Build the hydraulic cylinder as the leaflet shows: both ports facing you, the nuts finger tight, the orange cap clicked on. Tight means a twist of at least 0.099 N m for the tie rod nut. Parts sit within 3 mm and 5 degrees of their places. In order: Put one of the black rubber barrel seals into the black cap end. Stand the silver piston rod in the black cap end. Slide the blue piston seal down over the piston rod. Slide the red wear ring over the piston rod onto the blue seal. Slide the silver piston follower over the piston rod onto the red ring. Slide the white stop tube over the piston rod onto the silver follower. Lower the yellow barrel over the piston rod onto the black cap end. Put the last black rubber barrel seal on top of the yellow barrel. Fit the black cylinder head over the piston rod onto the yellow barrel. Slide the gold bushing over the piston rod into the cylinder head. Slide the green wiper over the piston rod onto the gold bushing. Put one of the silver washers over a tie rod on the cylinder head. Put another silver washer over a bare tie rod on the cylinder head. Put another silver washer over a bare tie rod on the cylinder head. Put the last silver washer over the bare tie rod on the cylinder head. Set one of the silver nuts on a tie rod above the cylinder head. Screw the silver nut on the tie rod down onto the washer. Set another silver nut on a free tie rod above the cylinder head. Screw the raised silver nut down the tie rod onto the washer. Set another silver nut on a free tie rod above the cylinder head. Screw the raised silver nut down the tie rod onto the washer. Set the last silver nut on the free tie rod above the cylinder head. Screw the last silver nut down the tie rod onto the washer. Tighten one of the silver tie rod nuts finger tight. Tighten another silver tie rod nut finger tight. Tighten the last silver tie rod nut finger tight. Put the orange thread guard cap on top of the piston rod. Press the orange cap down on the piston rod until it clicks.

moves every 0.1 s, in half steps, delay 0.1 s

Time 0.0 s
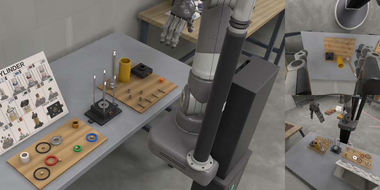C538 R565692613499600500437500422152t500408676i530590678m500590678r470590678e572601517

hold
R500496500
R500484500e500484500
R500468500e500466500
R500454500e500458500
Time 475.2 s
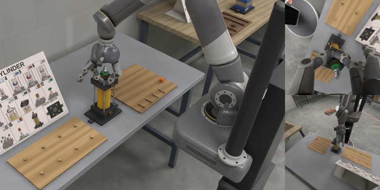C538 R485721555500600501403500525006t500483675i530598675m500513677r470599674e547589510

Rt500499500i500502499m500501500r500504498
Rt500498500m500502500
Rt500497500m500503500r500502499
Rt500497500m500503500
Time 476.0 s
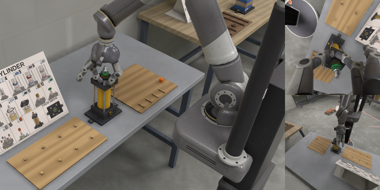C538 R484720554500600501403500525017t500478676i530603672m500518678r470605671e547589510

Ri500515489r500514490
Ri500511491m500501500r500506495
Ri500507494r500505496
Rr500505496
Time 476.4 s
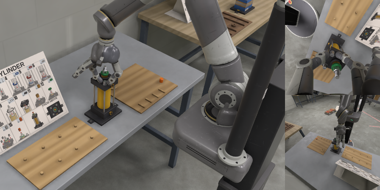C538 R485720554500600501403500526018t500478676i530621660m500520678r470620662e547589510

Ri500503498
R500500500500498500500
R500500500500480500500r500503498
R500500500500466500500
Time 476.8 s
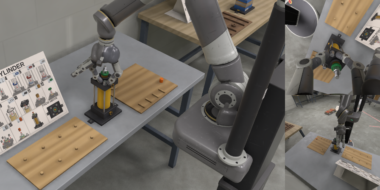C538 R485720554500600501403500523018t500478676i530625656m500520678r470623659e547589510

R501500498500476500500
R501500498500492500500r500501499
hold
Rt500504500m500496500
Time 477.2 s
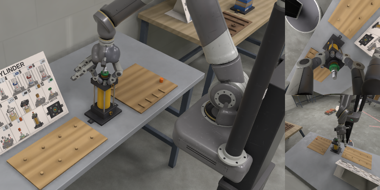C538 R485720554500600501400500508018t500478676i530625657m500520678r470625657e547588511

Rt500505500m500495500
Rt500505500m500495500
Rt500505500m500495500
Rt500499500m500495500
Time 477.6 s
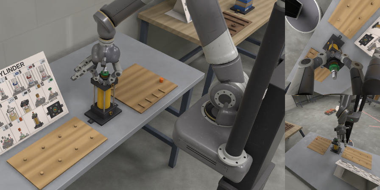C538 R485720554500600501400500508010t500482676i530625657m500516678r470625657e547588511

Rt500507497i500498501m500489495r500497502
Rt500515493i500495504m500478489r500493506
Rt500522490i500493506m500470484r500493506
Ri500492506r500492506
Ri500492506r500492506
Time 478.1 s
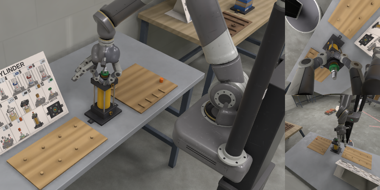C538 R485721554500600501400500508007t500483675i530620661m500513677r470619661e547589511

R499498502500502500500i500492506r500492505
R499498502500514500500i500492505r500492505
R499498502500526500500i500492505r500492505
R499498502500532500500i500492505r500492505
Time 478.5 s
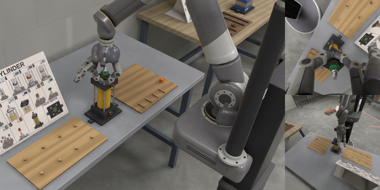C538 R485721554500600501401500513006t500483675i530610668m500513677r470609668e547589510

R499498502500534500500i500492505r500492505
R499498502500532500500i500492504r500491504
R499498502500528500500
R499500502500518500500r500495502
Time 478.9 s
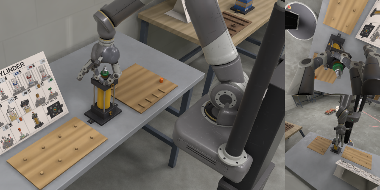C538 R485721554500600501407500536007t500483675i530600674m500514678r470599674e546589509

Rt500516493i500498501m500477489r500499501
Rt500505498i500501500m500492497r500501500
Rt500499500m500501500r500502499
Rt500498500m500502500
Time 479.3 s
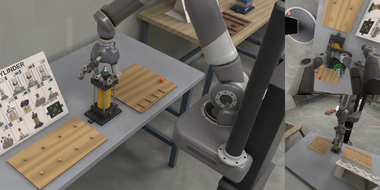C538 R484721554500600500410500543008t500482676i530598675m500514678r470596676e546589509

Rt500498500m500503500
Rt500497500m500503500
hold
Rt500498499
Rt500500499i500509495m500502500r500509495
Ri500515491r500515491
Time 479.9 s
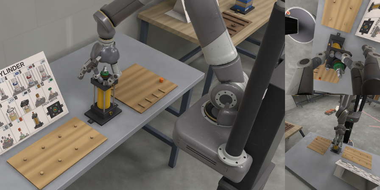C538 R484721555500600501410500544017t500478676i530598675m500518678r470597675e546589509

Ri500520487r500516490
Rt500500501i500514490m500501500r500513492
Ri500510491r500509494
Rr500508494
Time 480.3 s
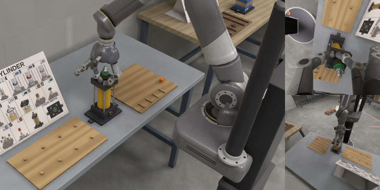C538 R484721555500600501410500544018t500478675i530619662m500520678r470614665e546589509

Ri500503497r500507494
R500496500i500506494
R501480498i500507494
R501460498
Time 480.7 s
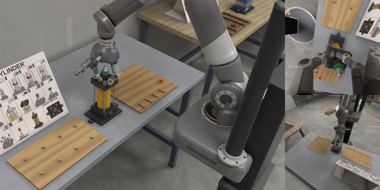C538 R484720554500600501410500544018t500478676i530617663m500520678r470623658e546589509

R502438501i500503497
R499424507500496500500t500499500i500504496m500501500
R495432535501486498500r500501500
R494454565500476497500i500503497
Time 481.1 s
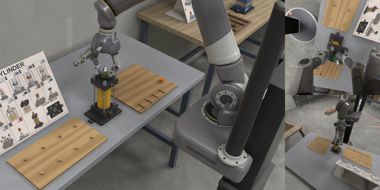C538 R484707555500600501409499542019t500478676i530620661m500520678r470624657e552585506

R491492585498470499500i500503497
R491526588500468500500
R493556563500474500500i500503497e457534540
R494570536500486500500
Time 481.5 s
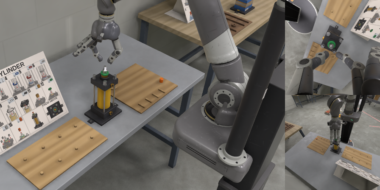C538 R483704572501600501402500522020t500477676i530619662m500521678r470625657e548589514

R497562513502494501500i500503497
R501544506i500503497
R503530500i500503497
R501522498
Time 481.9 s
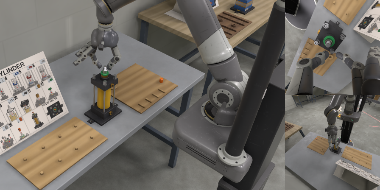C538 R482717577500600501401500515020t500477676i530617664m500521678r470625657e542594519

R500514500i500505496
R500506500i500506495
hold
Ri500505496
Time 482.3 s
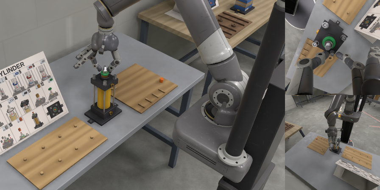C538 R482721577500600501401500515020t500477676i530618663m500521678r470625657e541595520

Ri500505496
Ri500505496
Ri500504496
hold
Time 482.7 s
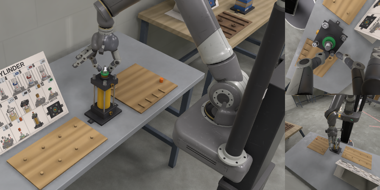C538 R482721576500600501401500515020t500477676i530622659m500521678r470625657e541595520

Ri500503497
Ri500503497
Rm500499500
hold
R500500500500498500500t500505500m500496500
Rt500506500m500495500
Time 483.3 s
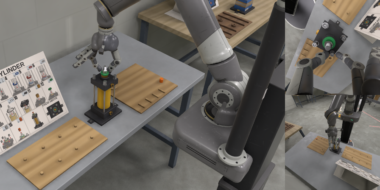C538 R482721576500600501401500515019t500477676i530620661m500520678r470625657e541595520

Rt500506500m500495500
Rt500506500m500495500
Rt500500499m500495500
Rt500505498m500494498
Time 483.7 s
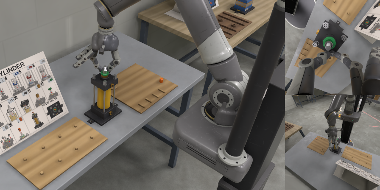C538 R482720576500600501401500514010t500482677i530620661m500515679r470625657e541595520

Rt500513494i500501499m500483492r500497503
Rt500521491i500497502m500473486r500493506
Rt500522490i500494505m500471484r500492507
Rt500522490i500494505m500471484r500492506
R498498499500502500500i500496503r500492506
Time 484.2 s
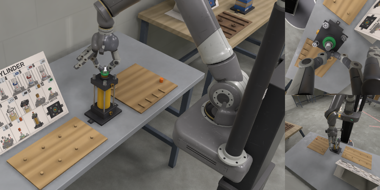C538 R482721576500600501401500514006t500483676i530614666m500513678r470619662e541595520

R498498499500514500500i500496503r500492506
R500498500500528500500r500492505
R500498500500532500500
R500498500500532500500
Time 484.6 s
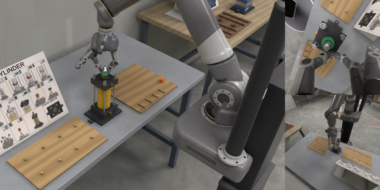C538 R482721576500600501403500525006t500483676i530610669m500513677r470609669e540595519

R500498500500532500500i500499501r500494503
R499498502500528500500r500493504
R499498502500516500500
R498498499500506500500t500516493m500477489
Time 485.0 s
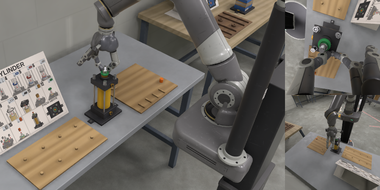C538 R482721577500600501411500547007t500483676i530608670m500514678r470602673e539596518

Rt500506498m500492497r500501499
Rt500499500m500501500r500504498
Rt500498500m500502500
R499500502t500497500m500503500
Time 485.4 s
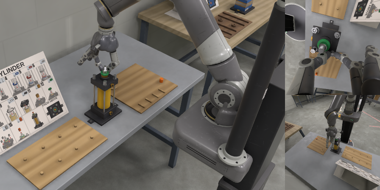C538 R482721576500600501413500549009t500482676i530608670m500515678r470601674e539596518

Rt500497500m500503500
Rt500497499m500503500
hold
Ri500504497r500505497
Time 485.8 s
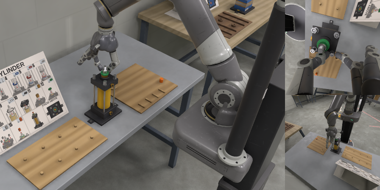C538 R482721577500600501413500549017t500478676i530608670m500519678r470603673e539596518

Ri500509493m500501500r500512492
Ri500513490m500501500r500513491
Ri500511491r500513490
Ri500508493r500510492
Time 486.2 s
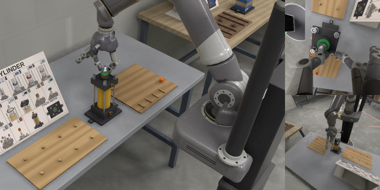C538 R482721577500600501413500549019t500477676i530618663m500520678r470615665e539596518

Rr500507494
Ri500503497r500504496
hold
Rr500502499
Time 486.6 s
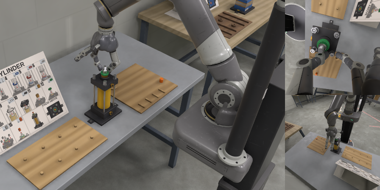C538 R482721577500600501413500549019t500477676i530624657m500520678r470623658e539596518

R500500500500494500500
R501500498500464500500
R501500498500434500500
R501500498500420500500
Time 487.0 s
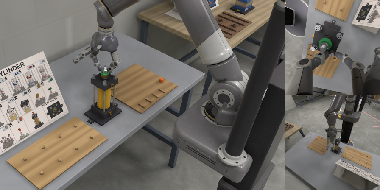C538 R482721576500600501405500531019t500477676i530624657m500520678r470625657e540596519

R500500500500418500500
R498500499500418500500
R501500498500420500500
R501500498500420500500
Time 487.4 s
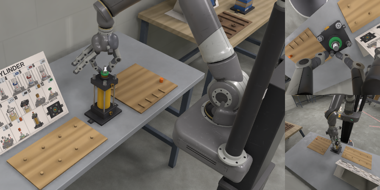C538 R482721576500600501405500468019t500477676i530624657m500520678r470625657e543595523

R500500500500424500500
R500500500500454500500
hold
hold
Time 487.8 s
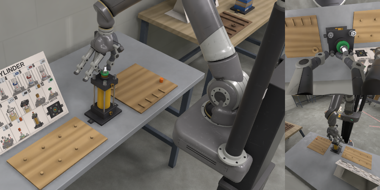C538 R483721576499600501429500430019t500477676i530624657m500520678r470625657e546595526

Rt500503500m500496500
R500500500500500500500t500504500m500495500
Rt500504500m500495500
Rt500504500m500495500
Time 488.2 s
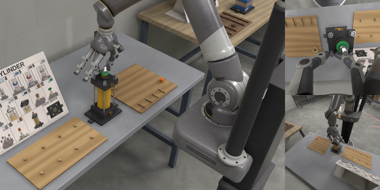C538 R483721576499600501428500430013t500480676i530624657m500516678r470625657e546595526

Rt500499500m500495500
Rt500501500m500499500
Rt500508497i500497503m500488495r500498502
R502500501t500516494i500495504m500478489r500494505
Rt500521491i500492506m500470484r500492506
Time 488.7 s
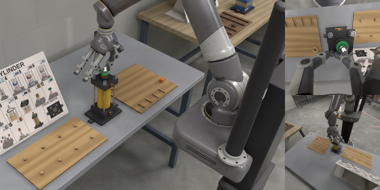C538 R483721576499600501428500430008t500481675i530623658m500513678r470624658e546595526

Rt500519491i500492506r500492506
R500500500500502500500t500520491i500492506m500470484r500492506
R500498500500514500500i500492505r500492505
R500498500500528500500i500492505r500492505
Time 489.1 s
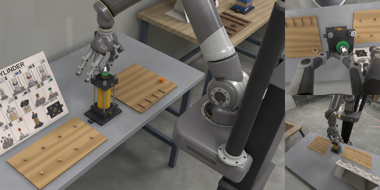C538 R483721576499600501427500432006t500483675i530613665m500513678r470613666e546595526

R500498500500532500500i500492505r500492505
R500498500500532500500i500493504r500492505
R499500502501532498500i500493504r500492505
R499500502501528498500i500494504r500491504e487502487
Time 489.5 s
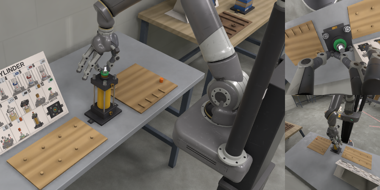C538 R483721576499600501413500451007t500483675i530604671m500513678r470603672e545595525

R500498500500516500500
R500500500500506500500t500515494i500497502m500476489r500498501
Rt500505498i500500499m500492497r500503499
Rt500499500i500503498m500501500r500504498
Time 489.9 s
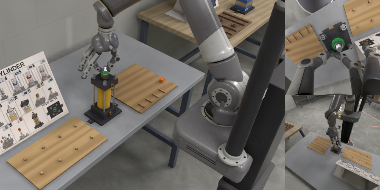C538 R482721576500600501408500460007t500482675i530599674m500513678r470597675e544595524

Rt500498500i500503498m500502500r500503499
Rt500497500m500503500
R500500500t500497500
Rm500502499
Rt500499500i500508496m500503500r500508495
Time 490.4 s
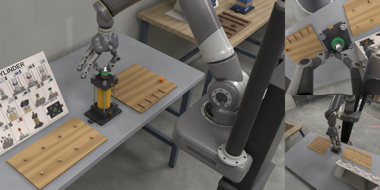C538 R482721576500600501408500461015t500478676i530601672m500517678r470601674e544595523

Ri500515491m500503500r500515491
Ri500517489r500516489
Ri500513491r500513490
Ri500509493r500505496
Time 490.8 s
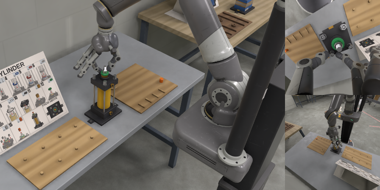C538 R482721576500600501408500461018t500478676i530617663m500520678r470616665e544595523

Rr500506495
Ri500502498
Ri500503497r500505496
Rr500505496
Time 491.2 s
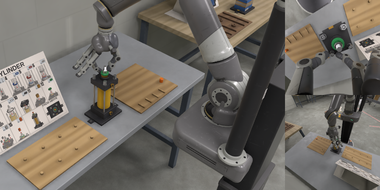C538 R482721576500600501408500461019t500478676i530622660m500520678r470619662e544595523

Rr500505496
R500496500r500503497
R500480500500504500500
R500460500500514500500
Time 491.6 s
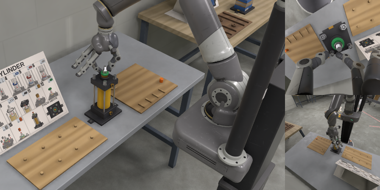C538 R482720576500600501408500461019t500478676i530622659m500520678r470624658e544595523

R500438500500532500500
R503426500500550500500
R509434492500558500500
R517450485500560500500t500499500
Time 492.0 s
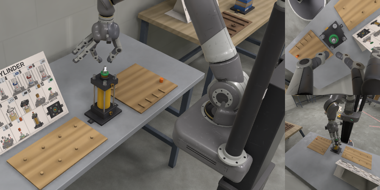C538 R483706576500600501401500490019t500478676i530622659m500520678r470625657e547591519

R528474479498560499500
R537498473498560499500
R538516472498562499500
R535528472500562500500
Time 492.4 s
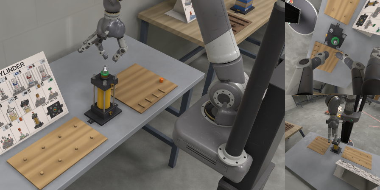C538 R489702571500600501407500537019t500477676i530622659m500520678r470625657e552586512

R526548477500558500500
R516564487498552499500
R507558495498538499500
R501544498500522500500
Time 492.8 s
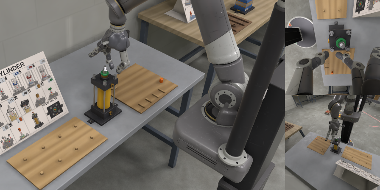C538 R494713567501600500431501572020t500477676i530622659m500520678r470625657e552586510

R503530500502510501500
R500522500
R500514500500500500500
R500506500
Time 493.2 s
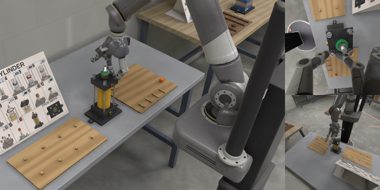C538 R494720567501600500436500577020t500477676i530622659m500520678r470625657e548588511

R500502500
hold
hold
hold
hold
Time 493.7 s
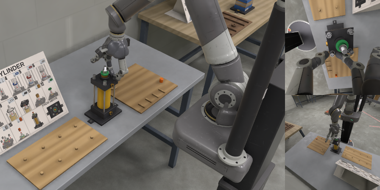C538 R494720567501600500436500577020t500477676i530622659m500520678r470625657e547589512

R500498500500498500500
R499500502500496500500t500504500i500503497m500496500
Rt500505500m500495500
Rt500505500m500495500
Rt500505500i500503497m500495500
